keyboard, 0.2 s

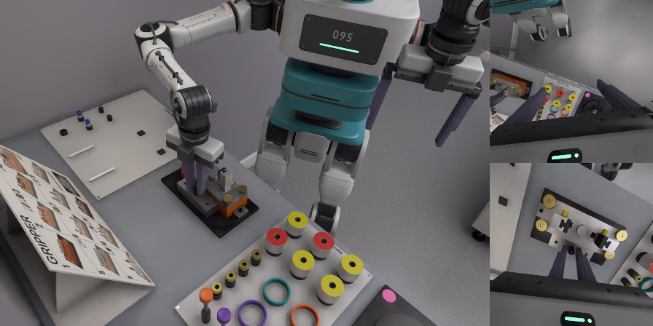R -71 693 600, 0 100 -1, 86 0 -51, 22. L 358 439 557, 0 100 0, 96 0 -29, 128. Base. Camera 1613, 5 71 71, 100 -8 0

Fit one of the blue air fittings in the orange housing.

R> a6 r18 w5
